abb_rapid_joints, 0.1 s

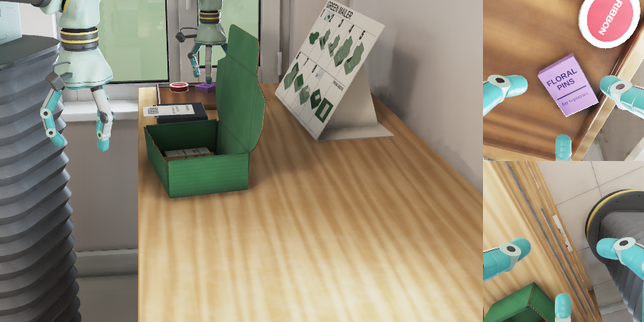R joints 111 48 -111 115 128 -95 -58, 444 -238 951, 0 0 -100, -87 50 0, 74, tips 0 -45 147, 39 23 146, -39 22 147. L joints 64 85 -78 67 -113 91 117, 346 693 829, 0 -1 -100, -96 29 0, 80, tips 0 48 146, 42 -24 146, -42 -24 146. Torso joints 328. Base. Camera 1042 -1345 1355, -27 90 -34, 96 28 0
T_ROB_R: MoveAbsJ [110.6,48.3,-111.3,115.1,128.4,-94.7,-58.3], vmax, fine, tool0;
T_ROB_R: g_MoveTo 73.7;
T_ROB_R: Set_thumb [0.0,-44.5,146.9];
T_ROB_R: Set_index [38.6,22.7,146.4];
T_ROB_R: Set_middle [-39.5,22.1,146.6];
T_ROB_L: MoveAbsJ [63.7,85.2,-77.7,66.9,-112.9,90.9,117.1], vmax, fine, tool0;
T_ROB_L: g_MoveTo 80.1;
T_ROB_L: Set_thumb [0.0,48.1,146.2];
T_ROB_L: Set_index [41.6,-23.9,146.3];
T_ROB_L: Set_middle [-41.5,-24.2,146.1];
Set_torso [328.4];
Set_base [0.0,0.0,0.0];

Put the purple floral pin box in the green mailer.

T_ROB_R: g_MoveTo 74.0;
T_ROB_R: Set_thumb [0.0,-44.6,147.0];
T_ROB_R: Set_index [38.4,22.9,146.2];
T_ROB_R: Set_middle [-40.0,22.1,146.5];
T_ROB_L: MoveAbsJ [63.6,85.3,-77.7,67.5,-113.0,90.8,117.6], vmax, fine, tool0;
T_ROB_L: g_MoveTo 80.5;
T_ROB_L: Set_thumb [0.0,48.0,146.2];
T_ROB_L: Set_index [41.9,-24.0,146.3];
T_ROB_L: Set_middle [-41.8,-24.4,146.1];
Set_base [0.0,0.1,0.0];
